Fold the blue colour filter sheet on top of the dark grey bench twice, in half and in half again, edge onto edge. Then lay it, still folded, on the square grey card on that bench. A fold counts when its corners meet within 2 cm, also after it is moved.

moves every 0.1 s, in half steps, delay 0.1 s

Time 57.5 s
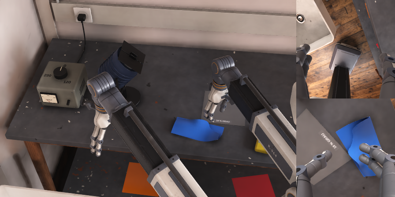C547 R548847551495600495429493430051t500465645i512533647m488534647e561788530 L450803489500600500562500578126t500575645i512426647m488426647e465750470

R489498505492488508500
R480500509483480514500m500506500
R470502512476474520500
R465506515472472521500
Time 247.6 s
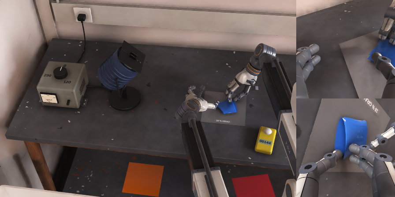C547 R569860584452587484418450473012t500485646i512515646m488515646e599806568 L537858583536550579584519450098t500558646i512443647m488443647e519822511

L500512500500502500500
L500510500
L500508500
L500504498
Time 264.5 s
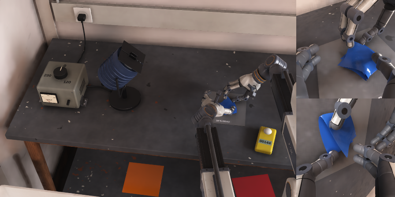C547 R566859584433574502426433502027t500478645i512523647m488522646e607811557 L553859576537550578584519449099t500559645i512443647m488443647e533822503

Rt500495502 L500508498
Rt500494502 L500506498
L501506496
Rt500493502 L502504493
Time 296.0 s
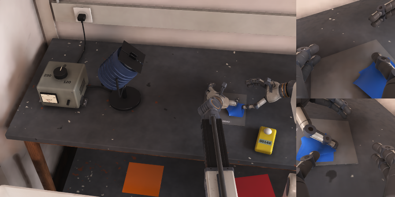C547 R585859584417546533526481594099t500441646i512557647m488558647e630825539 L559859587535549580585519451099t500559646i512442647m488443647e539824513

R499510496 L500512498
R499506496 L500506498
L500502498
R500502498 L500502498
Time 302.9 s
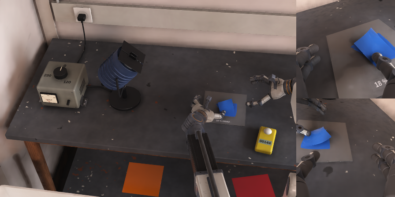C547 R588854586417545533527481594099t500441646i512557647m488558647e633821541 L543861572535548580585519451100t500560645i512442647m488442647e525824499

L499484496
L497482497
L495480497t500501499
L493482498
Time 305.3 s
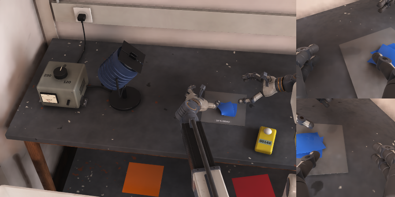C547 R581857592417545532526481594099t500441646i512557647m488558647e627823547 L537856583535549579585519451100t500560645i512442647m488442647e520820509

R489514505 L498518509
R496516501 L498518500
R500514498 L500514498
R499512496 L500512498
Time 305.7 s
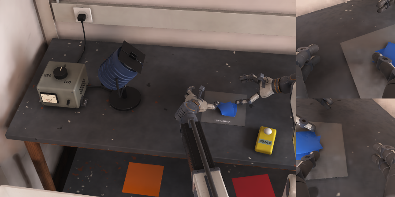C547 R579860593417545533527481594099t500441646i512557647m488558647e625826548 L537860584535549580585519451100t500560645i512442647m488442647e519824511

R499506496 L500508498
R500506498t500499499
L500502498
R498504499
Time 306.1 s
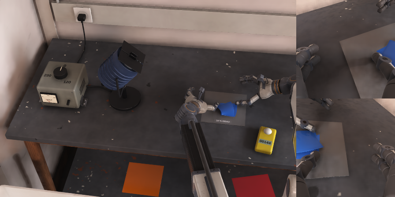C547 R579861593417545532527482595098t500442645i512557647m488558647e626827549 L537861584535549580585519451100t500560645i512442647m488442647e519825511

R496504499
R493504498t500498500
R491504498
R491504498t500497500
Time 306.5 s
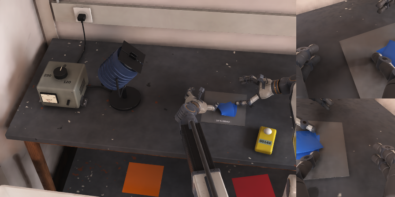C547 R578861593417545532527482595098t500442645i512557647m488558647e625827548 L537861584535549580585518451100t500559645i512442647m488442647e519825511

R489504499 Lt500500501
R489504499
R489504499
R489504499
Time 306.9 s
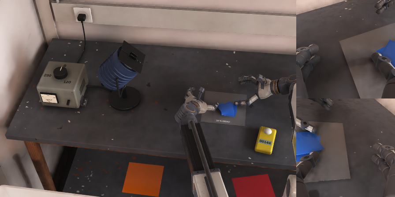C547 R577861593417545532526482595099t500441645i512557647m488558647e624827549 L537861584536549580585518451099t500559646i512442647m488442647e519825511

R487504499 Lt500501500
R487504499
R489504499
Lt500501499
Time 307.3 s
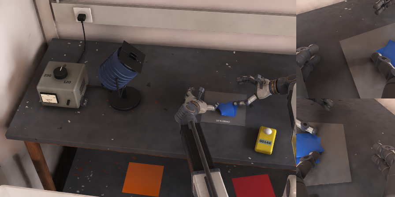C547 R576861592417545532526482595100t500441645i512557647m488558647e623827549 L537861584536549580585518451100t500559646i512442647m488442647e519825511

hold
Rt500498501
hold
hold
R496502499t500499500
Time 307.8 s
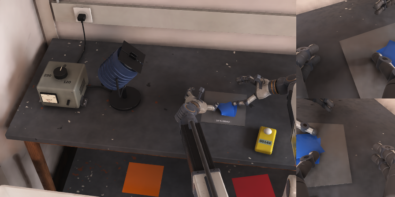C547 R576861592417545532526482595100t500440646i512557647m488558647e623827548 L537861584535549580585518451100t500559645i512442647m488442647e519825511

R496498499505500497500t500500499
R495492497507498494500t500505500i500497500m500497500
R497486497509496494500t500510501i500493501m500493501
R497480497509492494500t500517501i500488501m500487501
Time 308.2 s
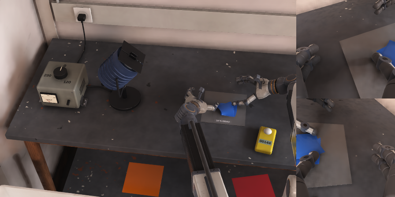C547 R575860592417546532525480595097t500442646i512556647m488556647e622825548 L537861584536549580585518451100t500560645i512442647m488442647e519825511

R499478494510490491500t500516500i500487500m500487500
R497478495514486488500t500495499i500502499m500502499
R496478493516480488500t500495499i500500499m500500499
R496480493518476487500t500493499i500505499m500505499 Lt500500501
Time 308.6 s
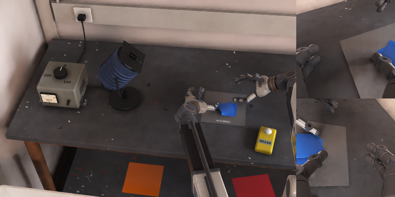C547 R575856591418549529515471594079t500452646i512548647m488548647e621821549 L537861584536549580585518451100t500560645i512442647m488442647e519825511

R498482492519474487500t500501500i500499500m500499500
R496484491519472487500t500502500
R495488489519470485500t500504500i500496500m500497500
R493488489521470486500t500506500i500496500m500496500
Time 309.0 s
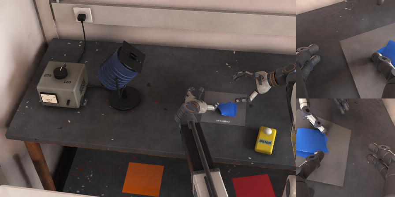C547 R574853590418554520494458591080t500451646i512548647m488548647e621816553 L537861584536549579585518451100t500559646i512442647m488442647e519825511

R493490489521470486500t500502500m500497500
R493492487519470487500t500502500i500497500m500497500
R493492487519470487500t500501500i500496500m500496500
R493492487522470488500t500503500 Lt500501499
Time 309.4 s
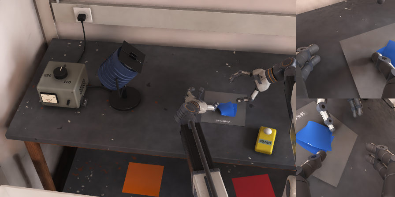C547 R573852587421560511471447580073t500454646i512544647m488544647e618812556 L537861584536549579585518451100t500559646i512442647m488442647e519825511

R493494487520468489500i500495500m500495500
R493496487520468489500t500504500
R493498487520468491500i500498500m500498500
R495498487520468491500t500510498i500493499m500493499
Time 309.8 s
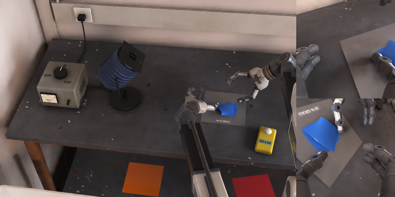C547 R572852585424565502450440562064t500458646i512539647m488539647e615809558 L537861584536549580585518451100t500560645i512442647m488442647e519825511

R497498486520468491500t500505500i500496500m500496500
R495496487520468491500t500502500i500498500m500498500
R495498487518468491500t500506500i500494500m500494500 Lt500500501
R495500487518468491500t500502500i500498500m500498500
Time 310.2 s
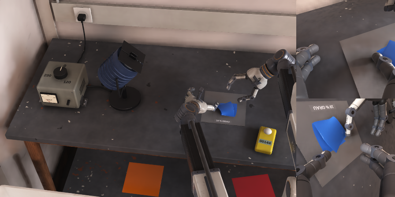C547 R571852582429570495434436540055t500463645i512535646m488535646e612807560 L537861584536549580585518451100t500560645i512442647m488442647e519825511

R497502486519468493500t500506500i500496500m500496500
R497502488521468493500t500501500i500499500m500499500
R497502488521468493500t500505500i500496500m500496500
R495502489518468491500t500501500i500498500m500498500
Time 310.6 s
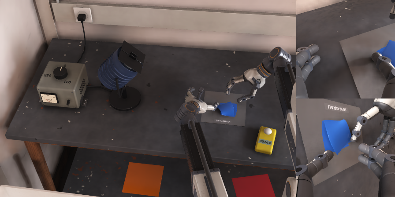C547 R570853580435575490424436514046t500468645i512532646m488532646e609805561 L537861584536549579585518451100t500559646i512442647m488442647e519825511

R496504491518466491500t500505499i500496499m500496499
R496506491519466493500t500501500i500498500m500498500
R498508490517468494500t500504500i500497500m500497500 Lt500500499
R498510492513476495500t500499501i500500501m500499501
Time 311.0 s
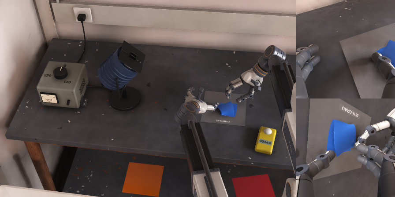C547 R570855578442580485421440487039t500472645i512528646m488528646e605804562 L537861584536549579585518451100t500559646i512442647m488442647e519825511

R497512495508486498500
R499514496504494499500
R500512498t500499500
R500508498
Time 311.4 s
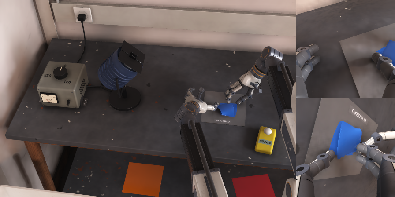C547 R569858578445582484421443477039t500471646i512528647m488528647e603806562 L537861584536549580585518451100t500559645i512442647m488442647e519825511

Lt500500501
hold
R498500499
R495500497t500498501
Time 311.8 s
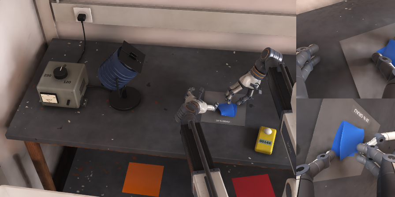C547 R569858578445582484421443477038t500472645i512529647m488528647e603807562 L537861584536549580585518451100t500559646i512442647m488442647e519825511

R493500498
R491500498t500497501
R491500498
R493500498
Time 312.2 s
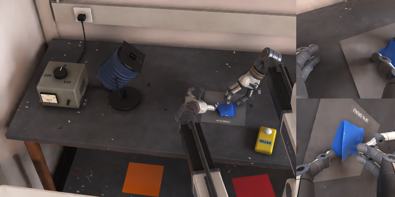C547 R568858578445582484421443477038t500473645i512529647m488528647e602806562 L537861584536549580585518451100t500559646i512442647m488442647e519825511

R493500498t500496501
R493500498
R493500498t500495501
Rt500495500
